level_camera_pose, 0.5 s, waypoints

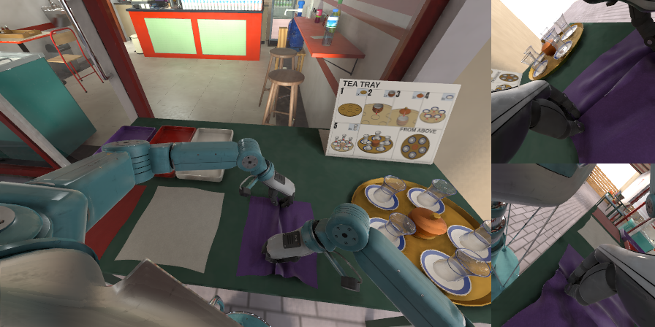R 87 520 147, 0 100 0, -99 0 10, 0, tips 14 44 122, 17 56 124, 4 55 123. L 107 520 320, -1 100 0, -99 -1 10, 6, tips 15 -40 125, 21 -64 125, 4 -58 125. Base. Head 28 46. Camera 536, 0 72 69, 100 0 0
R522630287500600500401500510000t500500500i500500500m500500500 L527630330499600500401499510006t500500500i500500500m500500500 B500500500 E500500

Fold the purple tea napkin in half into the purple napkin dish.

R522622287500600500401500510000t505525487i503481492m500494497 L527622330499600500401499510000t500488497i500506499m500505499
